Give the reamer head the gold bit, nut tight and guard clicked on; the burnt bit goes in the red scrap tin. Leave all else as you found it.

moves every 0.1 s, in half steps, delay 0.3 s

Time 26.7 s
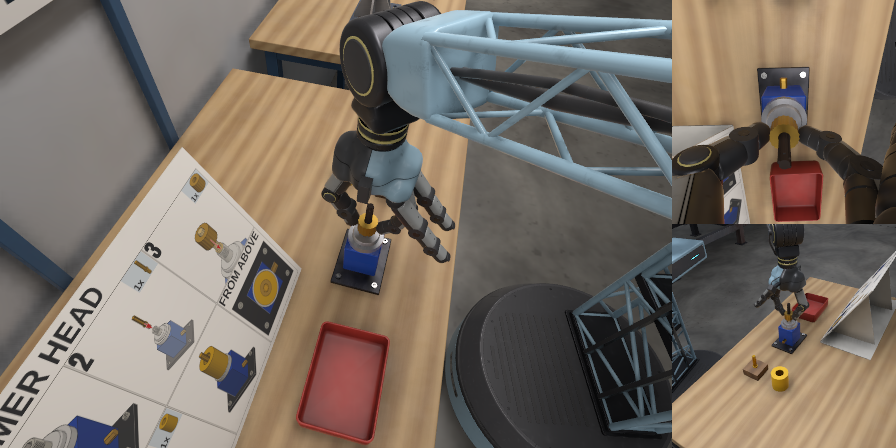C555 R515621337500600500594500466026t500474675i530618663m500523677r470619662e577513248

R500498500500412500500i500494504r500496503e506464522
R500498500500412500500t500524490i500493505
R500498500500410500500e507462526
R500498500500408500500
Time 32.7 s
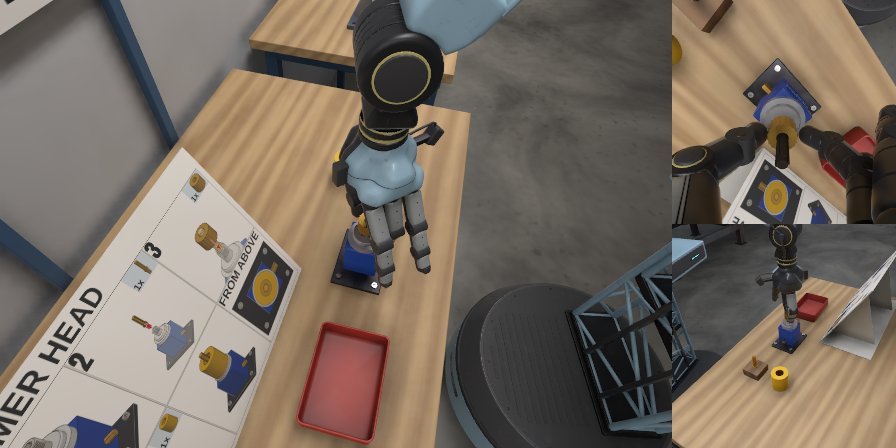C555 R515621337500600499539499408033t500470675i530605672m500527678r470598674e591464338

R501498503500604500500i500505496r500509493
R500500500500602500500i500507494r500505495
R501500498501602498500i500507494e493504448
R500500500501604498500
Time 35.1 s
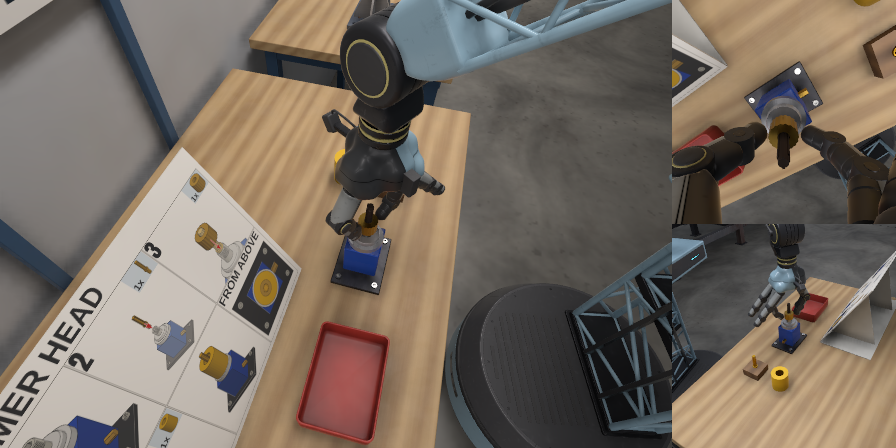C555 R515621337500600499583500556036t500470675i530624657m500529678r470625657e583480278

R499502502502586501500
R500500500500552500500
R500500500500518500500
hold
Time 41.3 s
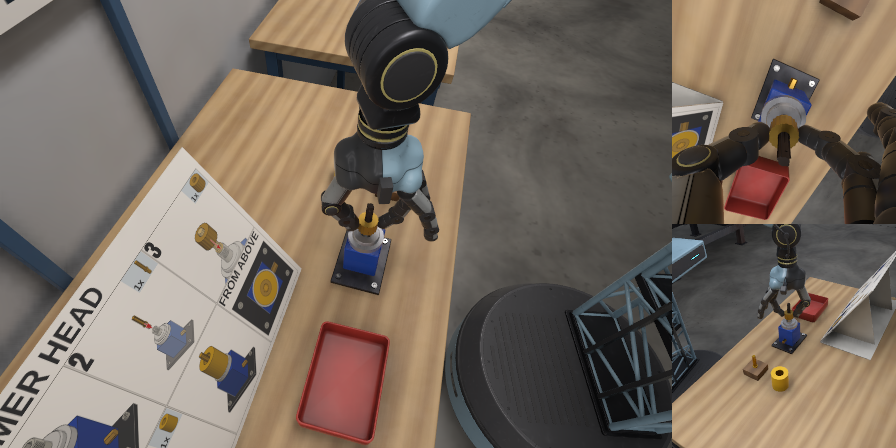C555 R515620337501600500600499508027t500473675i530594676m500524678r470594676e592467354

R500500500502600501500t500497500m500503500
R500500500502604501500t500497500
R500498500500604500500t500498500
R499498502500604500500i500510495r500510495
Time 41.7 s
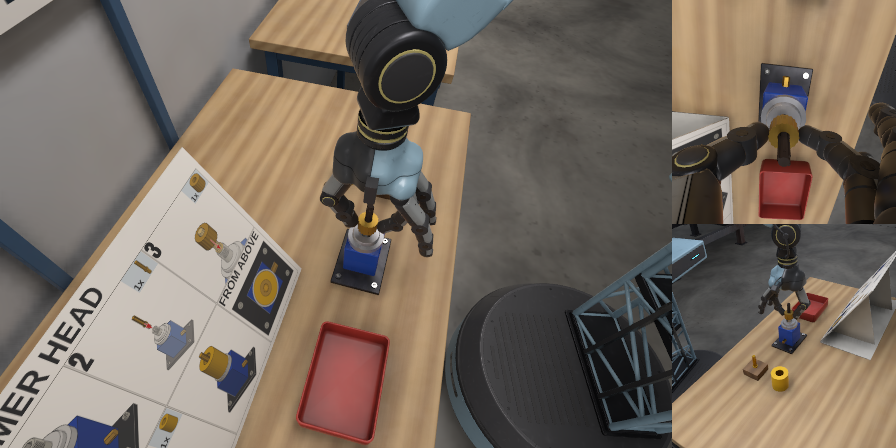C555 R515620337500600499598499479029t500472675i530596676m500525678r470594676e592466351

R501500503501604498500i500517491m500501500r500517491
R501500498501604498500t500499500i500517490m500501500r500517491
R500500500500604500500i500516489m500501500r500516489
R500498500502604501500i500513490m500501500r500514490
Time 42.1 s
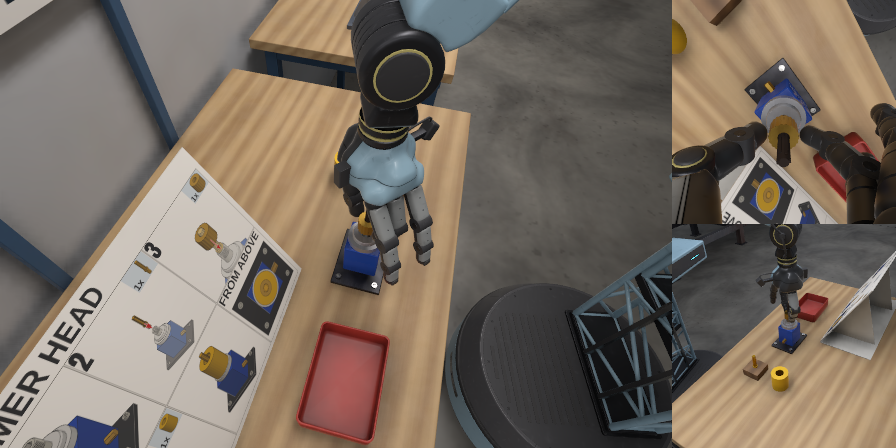C555 R515620337500600499548500412034t500470675i530600674m500528678r470599674e591464342

R502500501501604498500i500510492r500511491
R500500500500602500500i500506495r500507494
R501500503500602500500
R500498500500604500500r500505496
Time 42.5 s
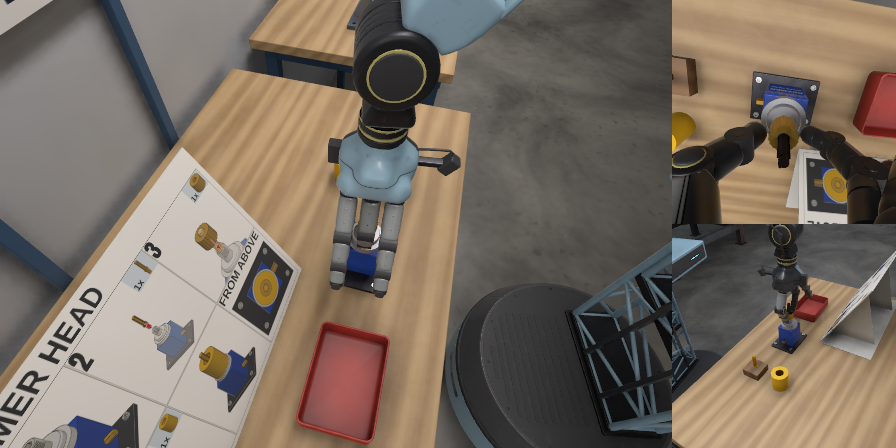C555 R515620337500600500483500402036t500469676i530618662m500528678r470617663e590464333

R501500498501604498500r500505496
R500500500503602499500
R500500500502602501500e494506446
R500500500500604500500
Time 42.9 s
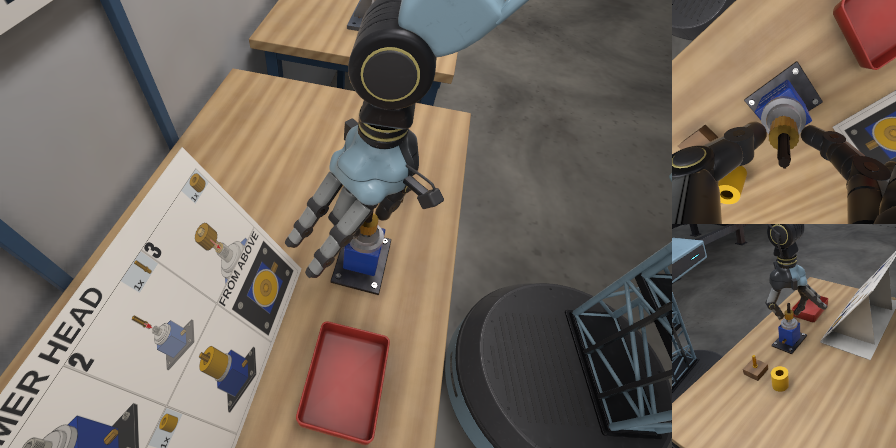C555 R515620337500600499419499441037t500469676i530624657m500529678r470620661e590464324

R500500500500604500500
R500500500500604500500
R503500499502602501500
R502500501500602500500
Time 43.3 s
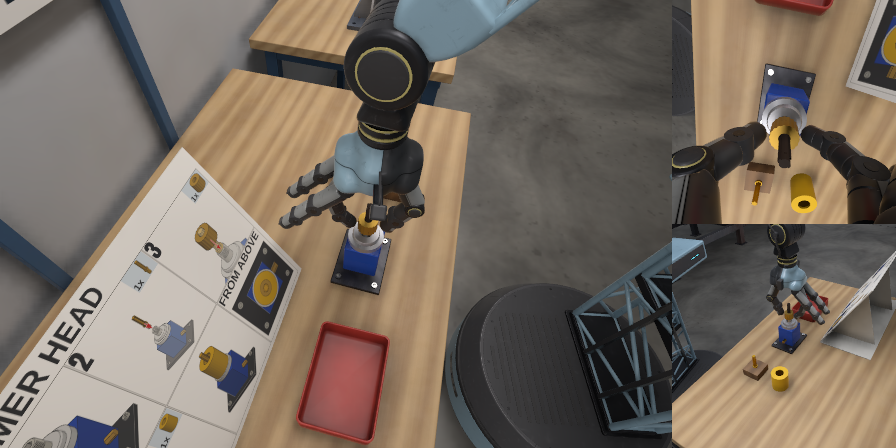C555 R515620337500600499402500522037t500469676i530624657m500529678r470625657e588465314

R500500500500604500500
R497500501500604500500e493520443
R501500498501602498500
R501500498501600498500
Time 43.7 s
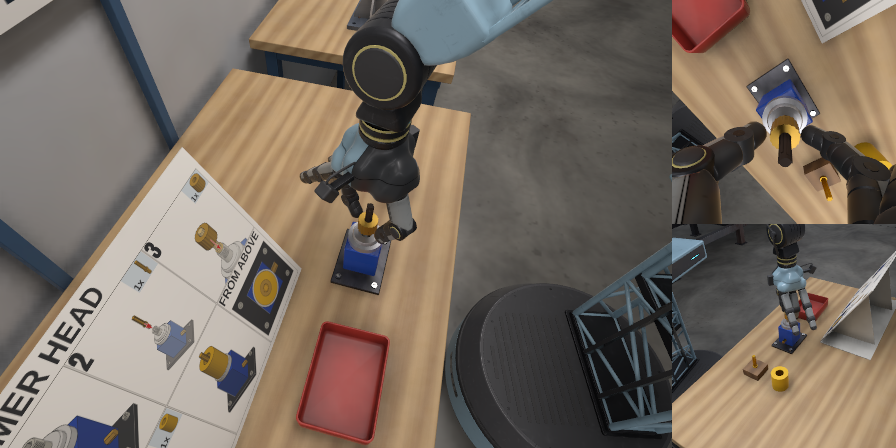C555 R515620337500600499444501583037t500469676i530624657m500529678r470625657e587467305

R499500502502598501500
R499500502502598501500
R500500500500598500500
R500500500500594500500
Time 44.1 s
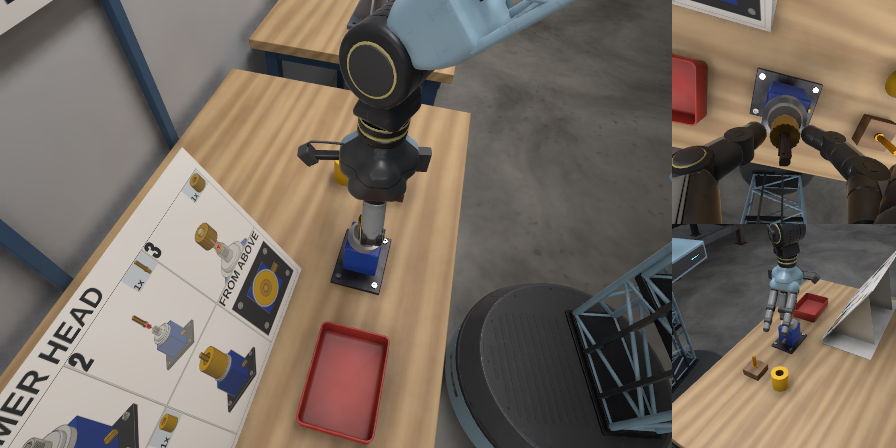C555 R515620337501600499507501600037t500469676i530624657m500529678r470625657e586471293

R502500501500592500500e490536440
R500502500501592498500
R499502497501592498500e488544439
R499500502502594501500
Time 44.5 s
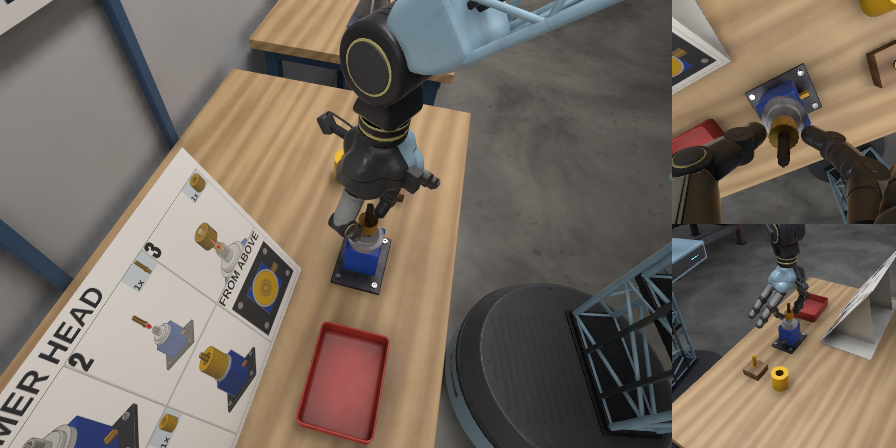C555 R515620337500600499576501565037t500469676i530624657m500529678r470625657e584476284

R502500501502594501500
R500500500500590500500
R499500502500560500500
R499500502500524500500
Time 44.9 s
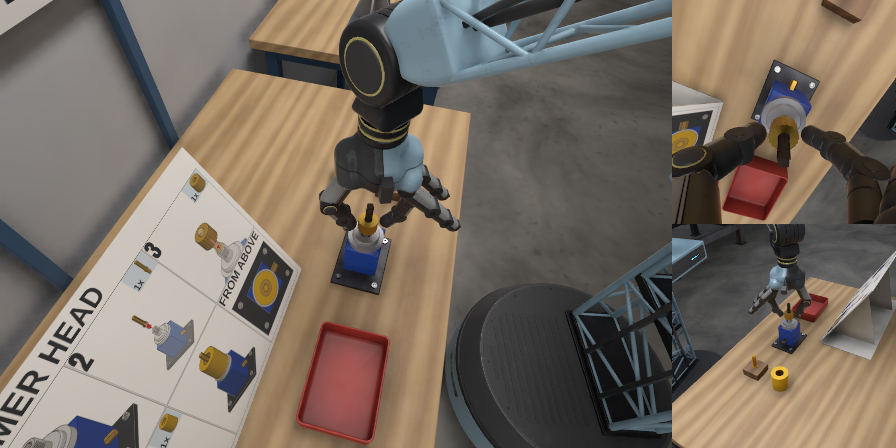C555 R515620337500600500600500501037t500469676i530624657m500529678r470625657e582485271

hold
hold
Rt500501500m500499500
R500498500500500500500t500504500m500495500
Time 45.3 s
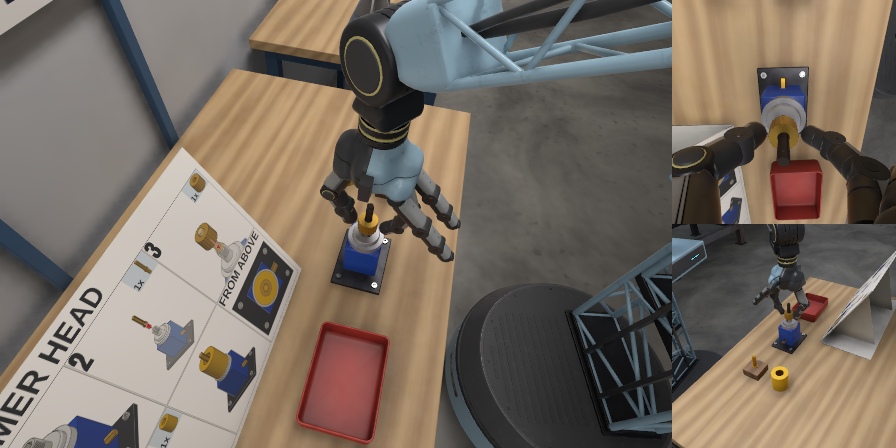C555 R515620337500600500594500466037t500469676i530624657m500529678r470625657e581489266

R500500500
Rt500504500m500495500
Rt500504500m500496500
R500500500500492500500t500504500m500501500
R500500500500460500500t500505499i500498502m500491497r500498501e504488512
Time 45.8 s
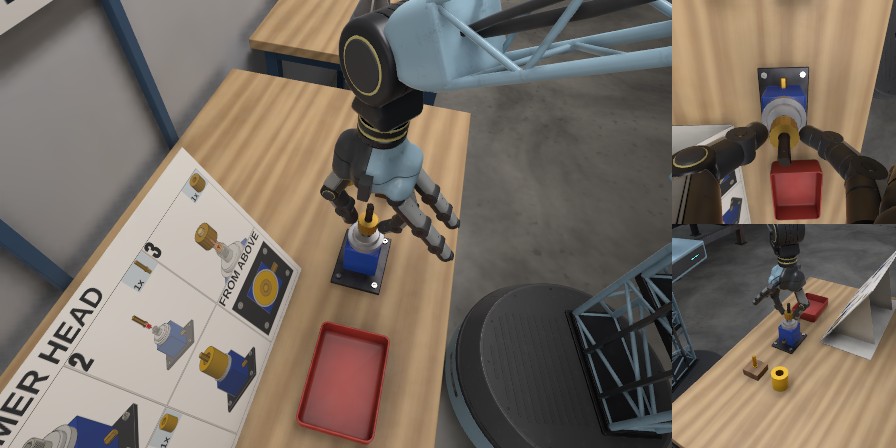C555 R515620337500600500594500466033t500471675i530624657m500527678r470625657e581489266

R502500501500426500500t500511496i500494505m500481493r500495504
R502500501500408500500t500515494i500493506m500473489r500493506
R500498500500404500500i500492506m500475490r500492506
R500498500500404500500t500516494i500492506m500475490r500492506e508466544
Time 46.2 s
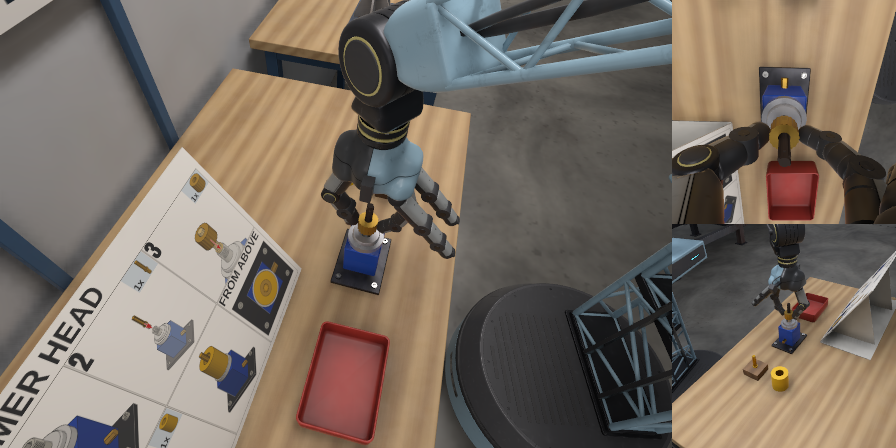C555 R515620337500600500596500471028t500474676i530624657m500525678r470625657e581488267

R500498500500404500500i500492506r500492506
R500498500500402500500i500492505r500492505
R500498500498400499500i500492505r500492505
R500498500498400499500i500492505r500492505
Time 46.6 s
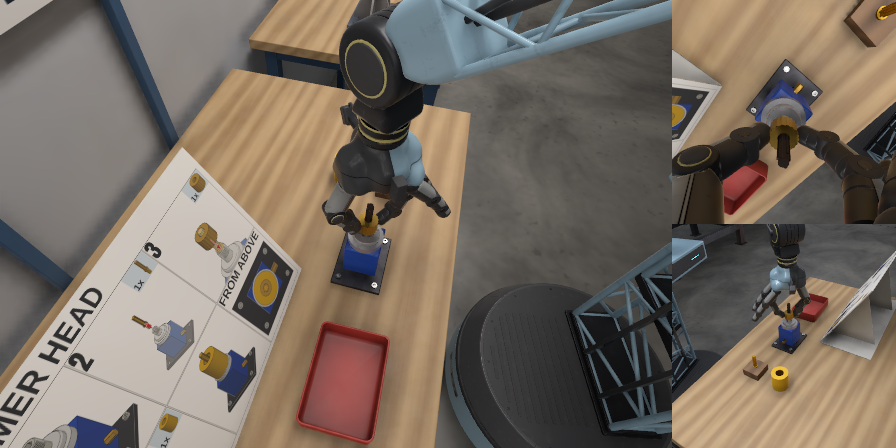C555 R515620337500600500590500544024t500475675i530615665m500522677r470615665e583481276

R500498500500402500500i500492505r500492505e507474546
R501498498500402500500i500493504r500492505
R501498498500400500500
R500498500498398499500
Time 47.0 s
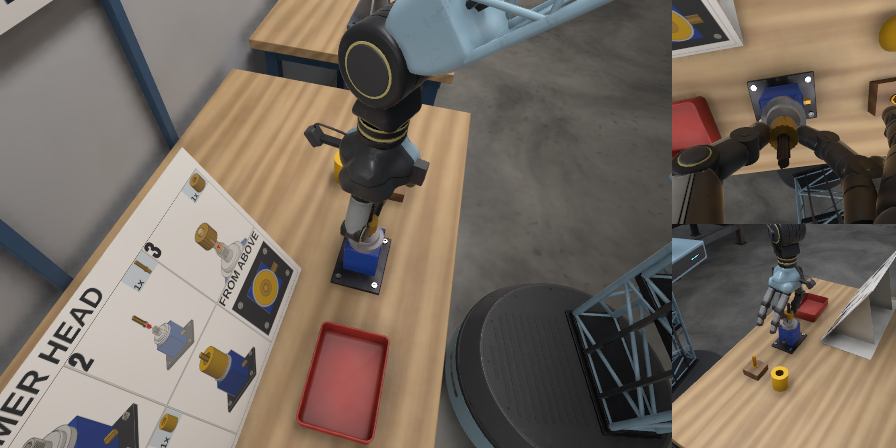C555 R515620337500600500538500593024t500475675i530606671m500522677r470606671e585474287

R502498501498396499500
R500498500498396499500e509484547
R503498499498396499500
R501498498500396500500
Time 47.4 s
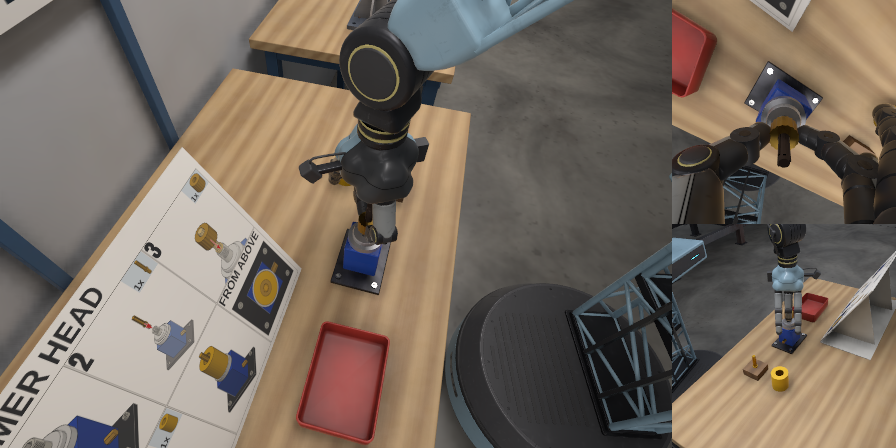C555 R515620337500600500466500594024t500475675i530599675m500522677r470598675e586469297

R500500500500396500500
R502500501498398499500
R500498500498398499500
R500498500498396499500
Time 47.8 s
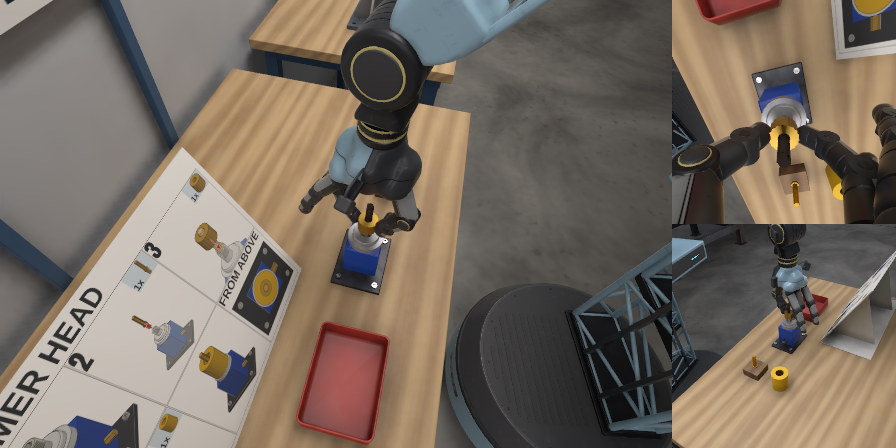C555 R515620337500600500410500544024t500475675i530599675m500522677r470598676e588466307

R500500500500396500500e505494541
R500500500500396500500
R501498498498396499500
R500500500498396499500
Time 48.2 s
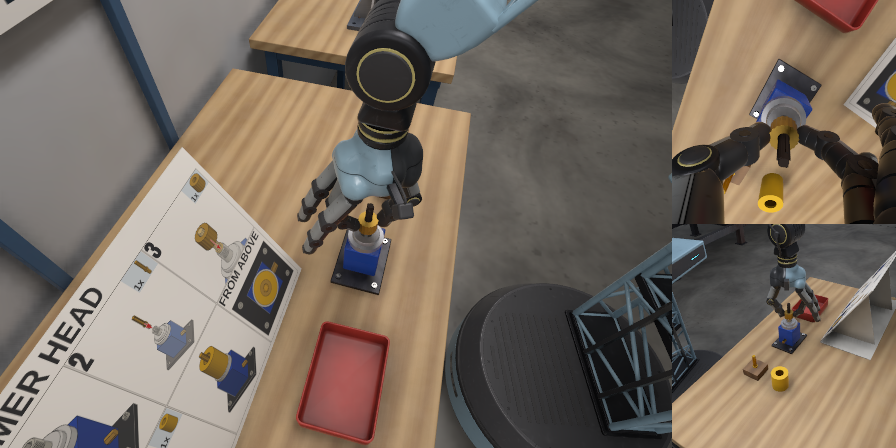C555 R515620337500600500402500480024t500475675i530599675m500522677r470598676e589464318

R500500500500396500500
R500498500500398500500
R500500500500398500500e504500538
R500500500500396500500
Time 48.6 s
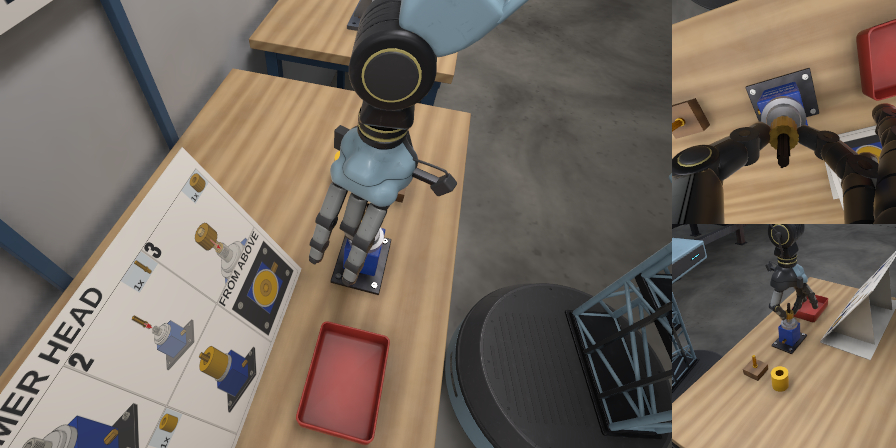C555 R515620337500600500451500413024t500475675i530599675m500522677r470598676e590464327

R501500498500396500500
R501500498500396500500
R501500498498396499500
R501500498498396499500
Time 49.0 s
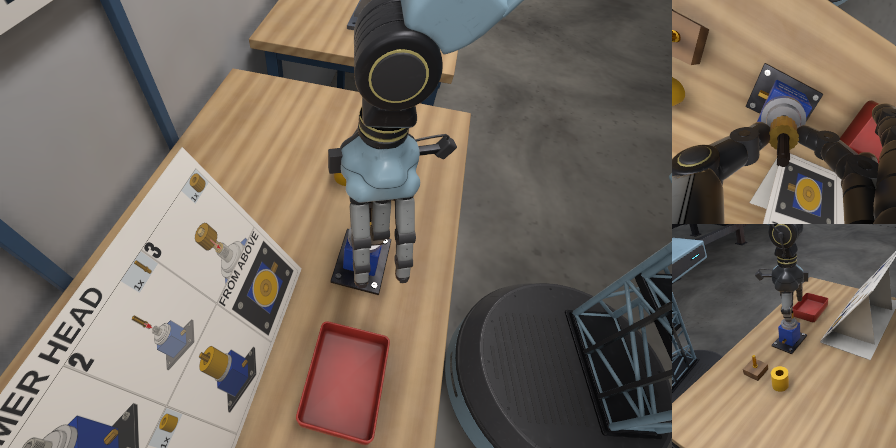C555 R515620337500600500525500403024t500475675i530599675m500522677r470598676e591464336

R498500499500396500500e503508540
R501500498499396502500
R499500497500406500500
R498500499500444500500
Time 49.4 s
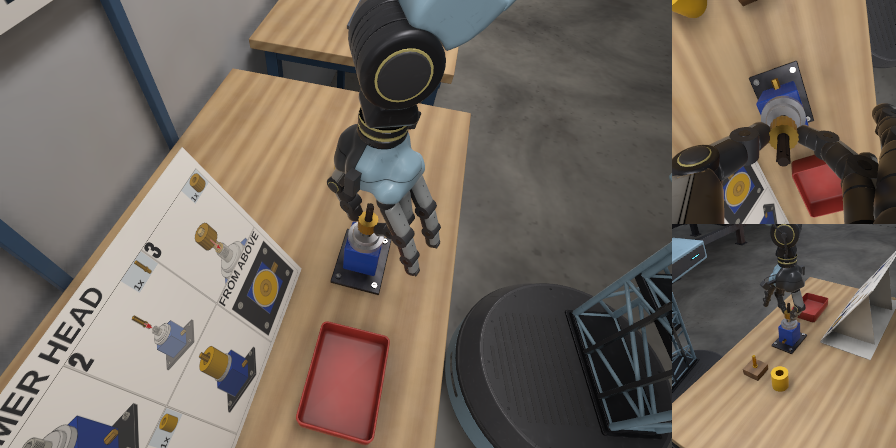C555 R515620337501600500579499439024t500475675i530599675m500522677r470598676e592465346

R499500497500480500500
hold
hold
R500500500500500500500
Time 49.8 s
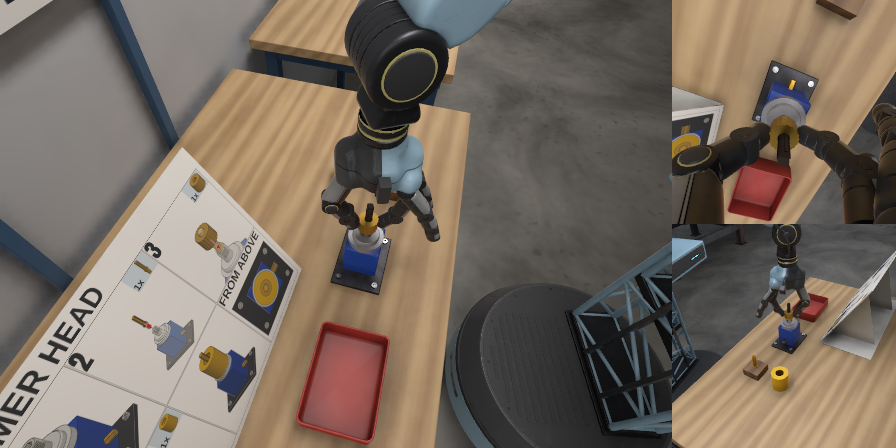C555 R515620337501600500600499507024t500475675i530599675m500522677r470598676e592467354

hold
hold
hold
R501500498500502500500t500513496i500499500m500480493
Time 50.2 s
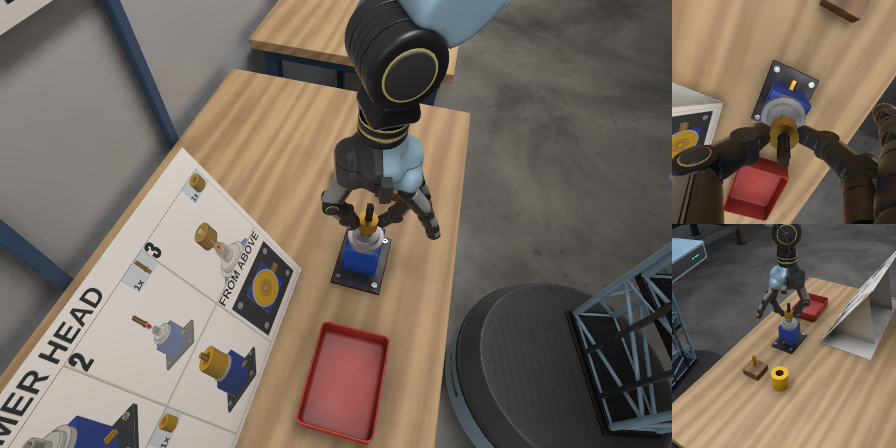C555 R515620337500600500600499509024t500475675i530599675m500522677r470598676e592467354

R499500497499504502500t500505499m500492498e502502512
Rt500499500i500501500m500500501e502504520
R501500498498508499500i500501500m500500499
R501500498498542499500m500500499
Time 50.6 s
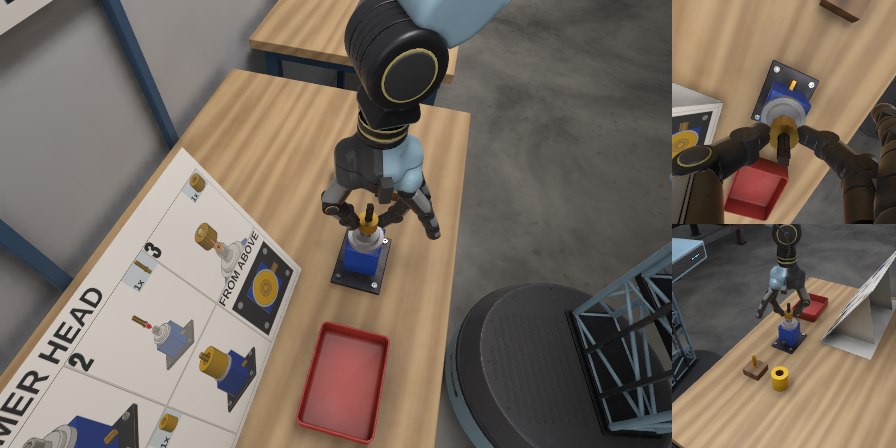C555 R515620337501600500600499508024t500475675i530598675m500522678r470598676e592467354

R501500498500580500500t500499499m500500499
R500500500502600501500t500497500m500502500
R500500500500604500500t500496500m500503500
R499500502500604500500t500497500
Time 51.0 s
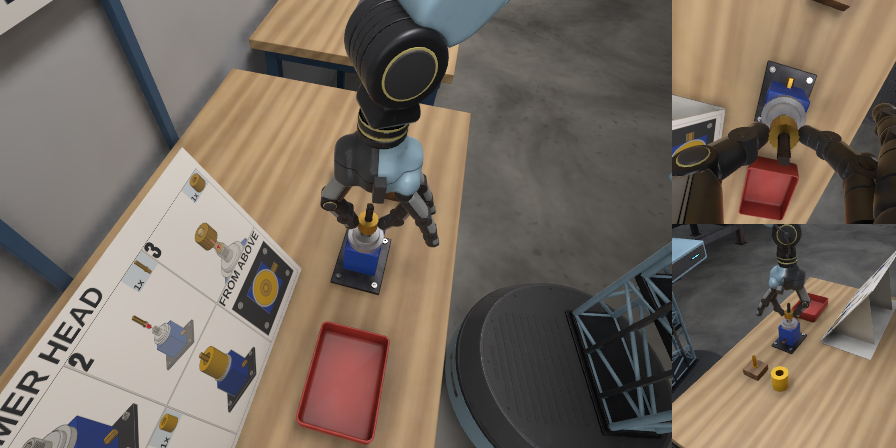C555 R515620337500600499599500488028t500473675i530599675m500525678r470598676e593467355

R499498502500604500500t500499500i500511493m500503500r500512493
R500500500501604498500i500514491r500515491
R502500501501604498500t500500501i500515490r500515490
R500500500500604500500i500515489r500513490
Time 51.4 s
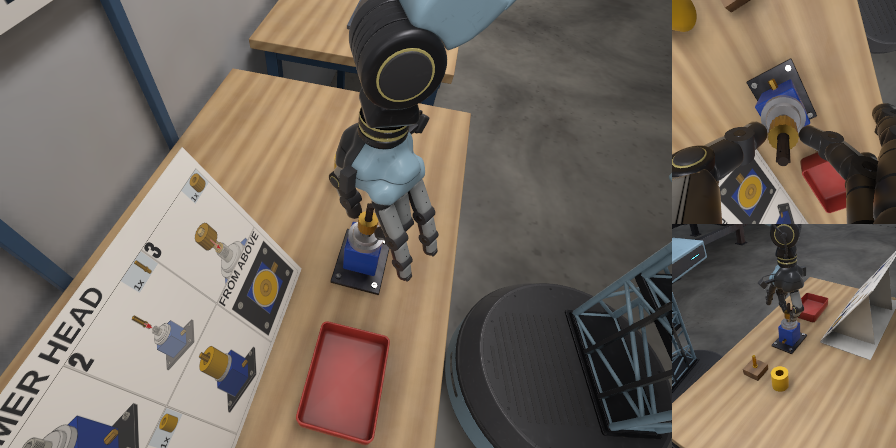C555 R515620337500600499564500423034t500469675i530599675m500527678r470598675e592465346

R500498500502604501500i500512491r500512490
R502500501503604499500i500509493r500510492
R500500500501602498500
R500500500500602500500
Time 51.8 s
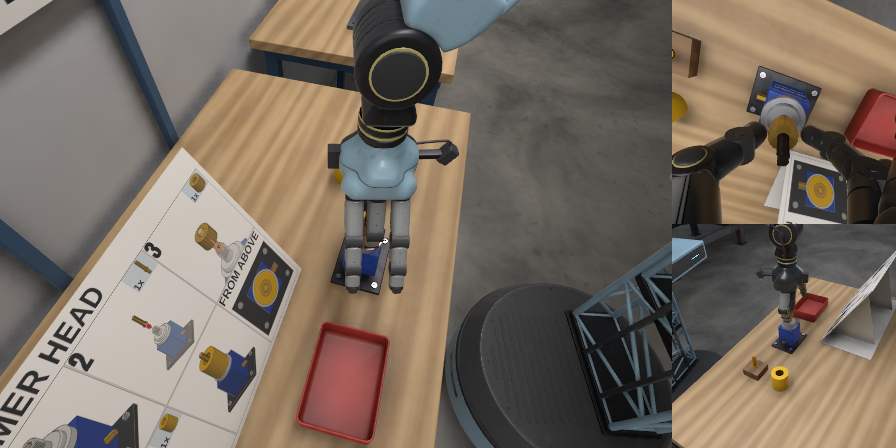C555 R515620337500600499492499400036t500469676i530618663m500529678r470616664e591464337

R500498500500604500500e497502449
R501498498500604500500
R501500498502602501500
R501500503502602501500
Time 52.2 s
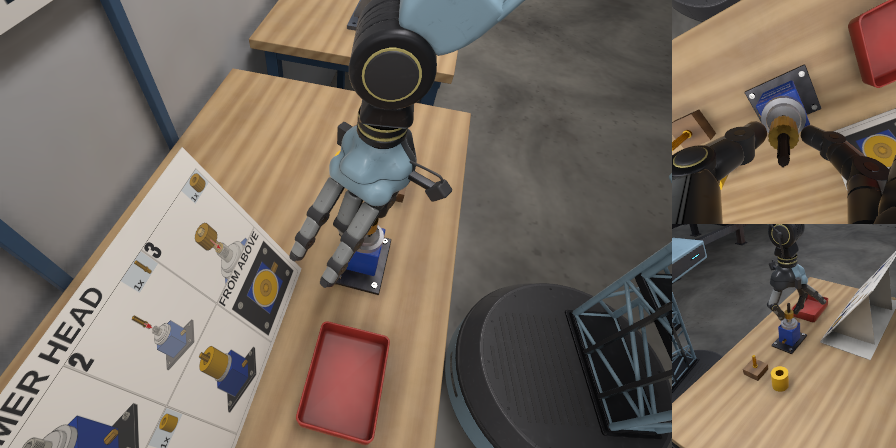C555 R515620337500600499426500433036t500469676i530624657m500529678r470624657e590464328

R502500501500604500500
R500500500500604500500
R500502500501604498500
R500500500501602498500
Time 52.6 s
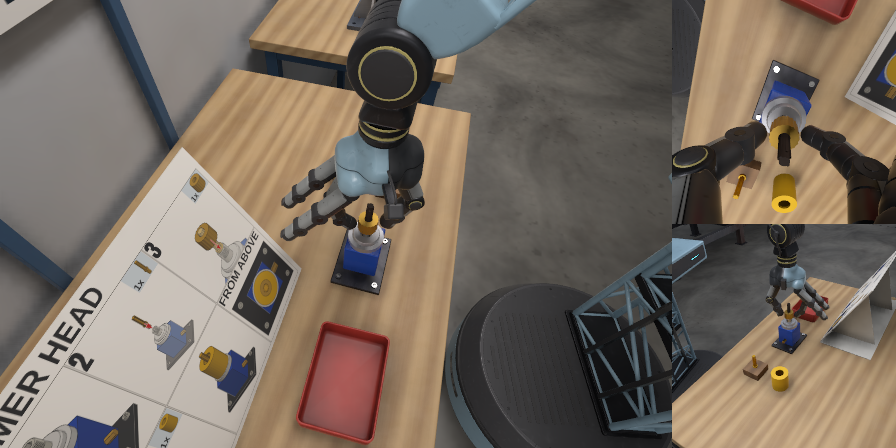C555 R515620337500600500400500493036t500469676i530624657m500529678r470624657e589464318

R500500500500602500500
R500500500502604501500e494514446
R500500500502604501500
R499500497500602500500
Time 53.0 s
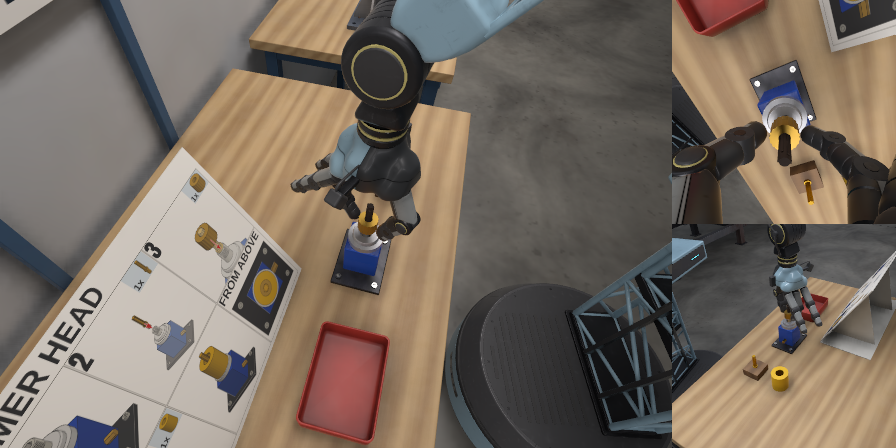C555 R515620337501600499430501571036t500469676i530624657m500529678r470624657e588466309

R500500500500600500500
R501500503500598500500
R500500500502598501500e492524445
R500500500502598501500
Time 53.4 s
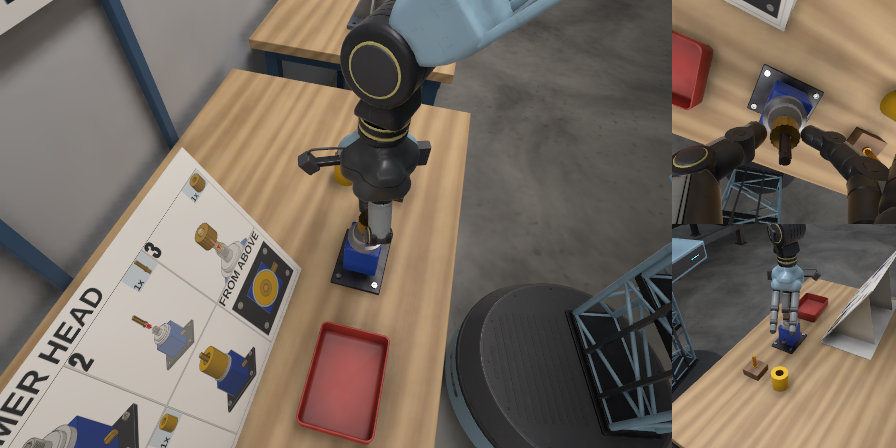C555 R515620337500600499498501600036t500469676i530624657m500529678r470624657e587469298

R501500498500598500500
R500500500500598500500e488534443
R499500502501596498500e486542434
R498502499501592498500
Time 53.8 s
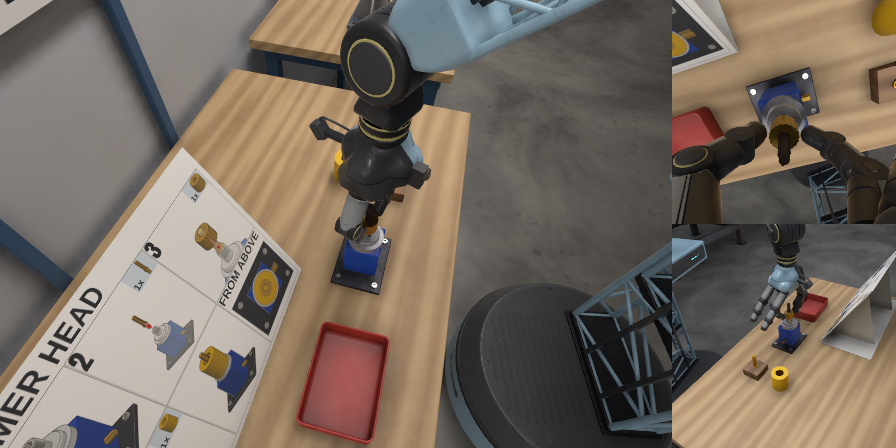C555 R515620337500600500565500576036t500469676i530624657m500529678r470624657e585474287

R500502500500592500500e491538449
R501500503500592500500
R502500501502588501500
R500500500500556500500
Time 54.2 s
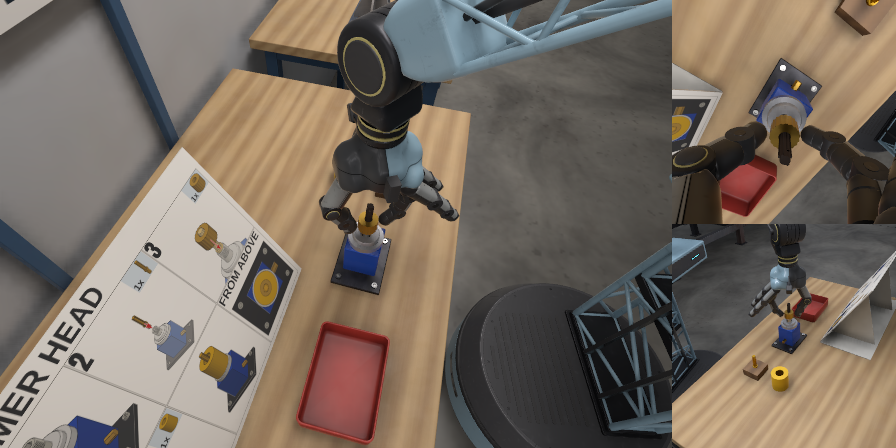C555 R515620337501600500599500517036t500469676i530624657m500529678r470624657e583481275

R502500501500520500500
hold
hold
R500500500500500500500t500503499m500499500
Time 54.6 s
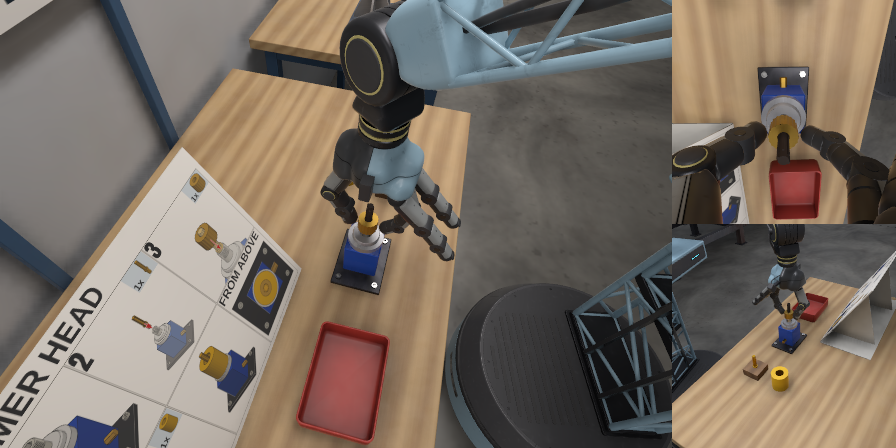C555 R515620337500600500594500466036t500469676i530624657m500529678r470624657e582488267

R500500500t500506499m500496500
hold
Rt500505500m500496500
Rt500499500m500496500
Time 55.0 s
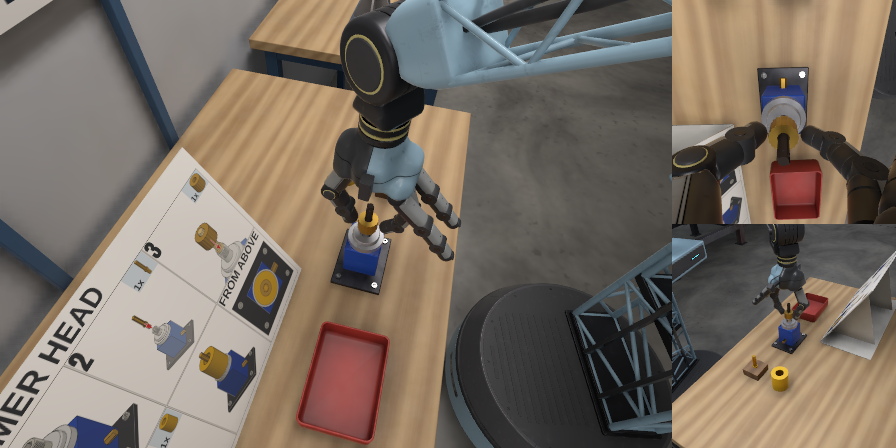C555 R515620337500600500594500466035t500470676i530624657m500528678r470624657e582488267

R500500500500492500500t500503499m500495499
R500500500500460500500t500510497i500497503m500486495r500494505
R500500500500426500500t500516494i500493506m500478491r500493506e507474531
R499498502500408500500t500517494i500491508m500477490r500492506
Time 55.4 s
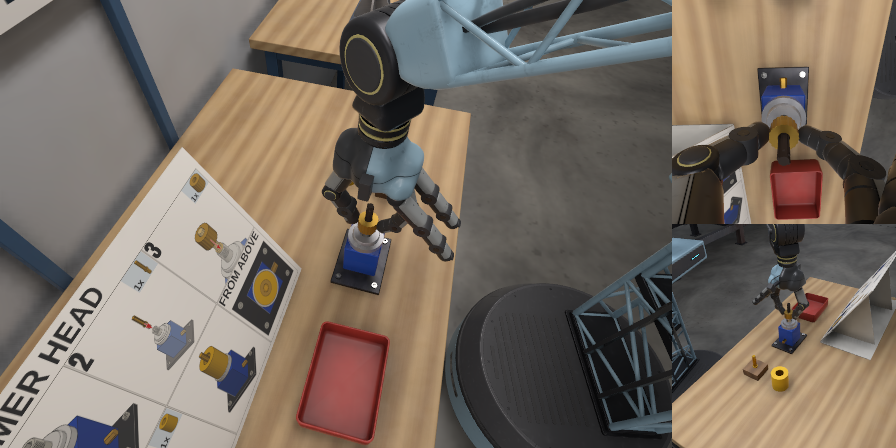C555 R515620337500600500594500467028t500473676i530624657m500524678r470624657e582488267

R500498500500404500500t500517494i500492506m500476490r500492506
R500498500500404500500i500492506r500492506
R502496501500404500500i500494505r500492505
R502496501500402500500r500492505e507470546
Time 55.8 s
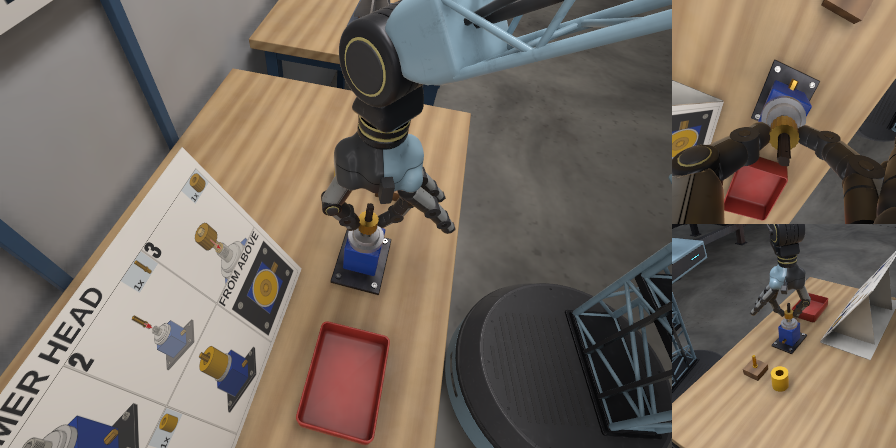C555 R515620337500600500598500519024t500475675i530618663m500523677r470617663e583483273

R500498500498400499500i500499500r500492505
R500498500500400500500i500498501r500492505
R502496501500400500500i500495503r500492505
R500496500500402500500i500494503r500493504
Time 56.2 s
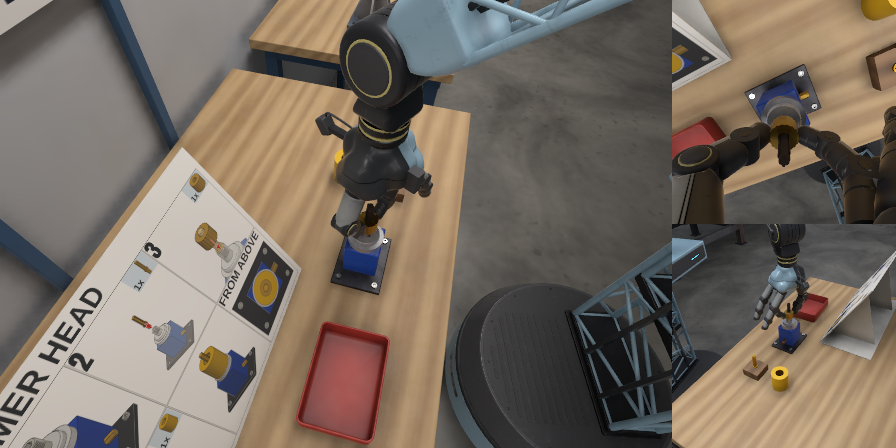C555 R515620337500600500562500579024t500475675i530608670m500523677r470607670e585476283

R500498500498402499500
R500496500498398499500i500496502
R500496500498396499500i500495502e509484547
R500496500500396500500
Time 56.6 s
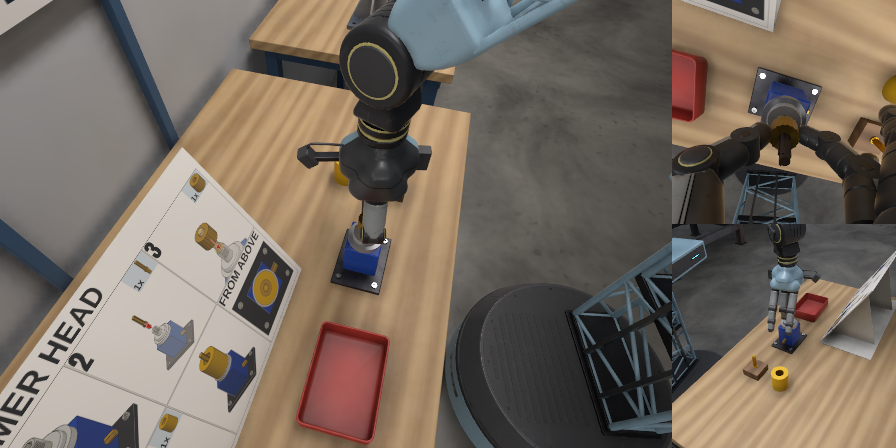C555 R515620337500600500494500600024t500475675i530603673m500523677r470598675e586471294

R500496500500396500500i500496502
R500496500498396499500i500497501
R500496500498398499500
R500496500497398501500
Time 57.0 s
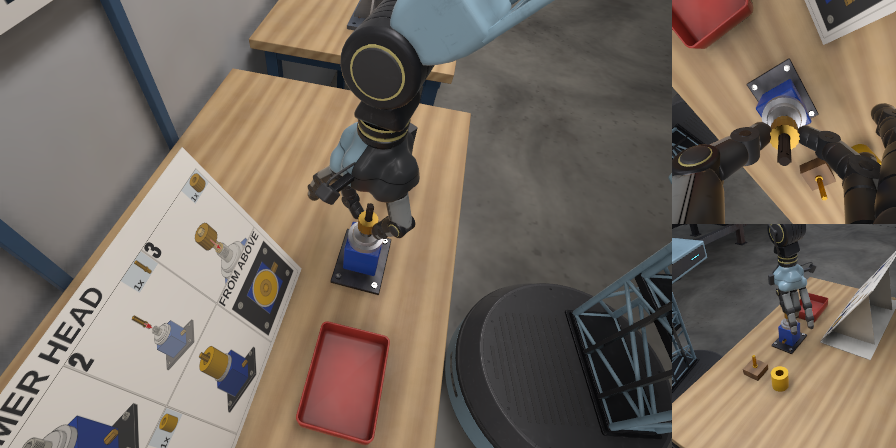C555 R515620337500600500427500568024t500475675i530597675m500523677r470597676e588467304

R500496500497396501500
R500496500500396500500
R501496498500396500500e505494536
R501496498500396500500
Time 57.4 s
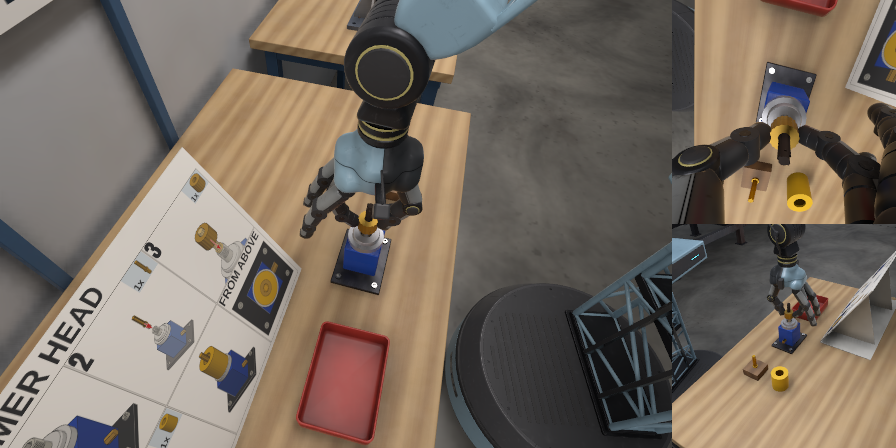C555 R515620337500600500400500499024t500475675i530595676m500523677r470597676e589465314

R501496498500396500500
R501496498500396500500
R501496498498396499500
R501496498498396499500
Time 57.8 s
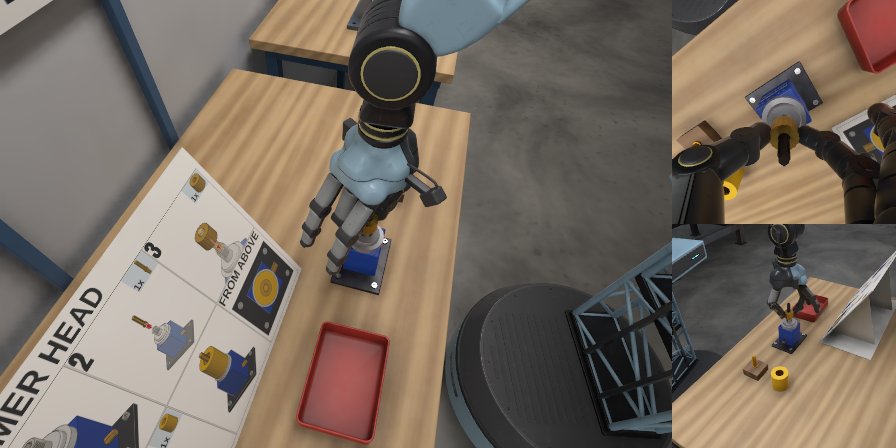C555 R515619337500600500422500437024t500475675i530595676m500523677r470597676e590463323

R501496498500398500500
R501496498500398500500
R501496498500396500500e506502539
R500498500498396499500
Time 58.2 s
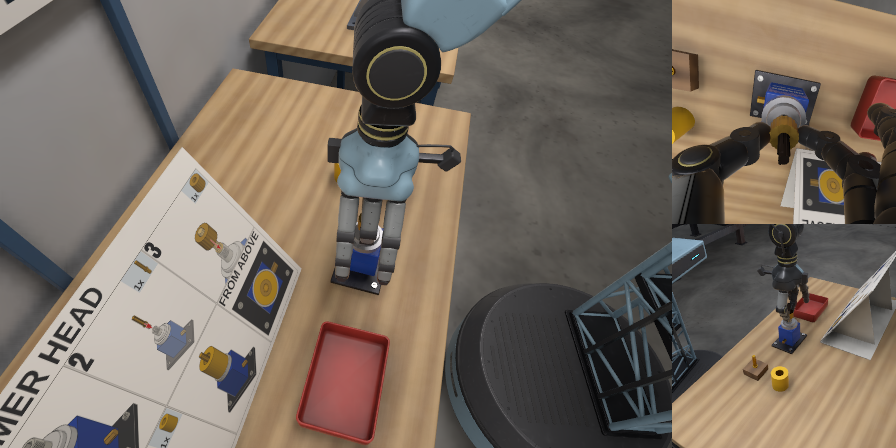C555 R515619337500600500487500401024t500475675i530595676m500522677r470597676e591463333

R500500500498396499500
R500500500500396500500
R503498499500396500500
R501498498500396500500e506508543
